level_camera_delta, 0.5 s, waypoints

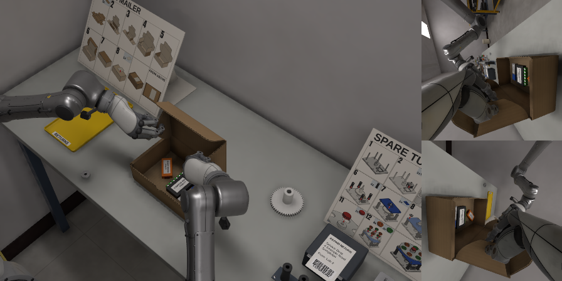R -10 1035 792, 28 54 79, -94 0 34, 0, tips 17 42 133, 25 59 136, 6 56 132, -11 46 61. L -150 1034 920, 76 55 36, -43 0 90, 0, tips 17 -41 133, 26 -59 136, 7 -54 133, -11 -47 60. Base. Camera 1202, 0 76 65, 100 0 0

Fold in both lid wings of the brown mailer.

R483535468517497495500t500516494i497483492m500499499r500500500 L470534479508502484500t499482493i496515494m500503498r500500500 B500501500
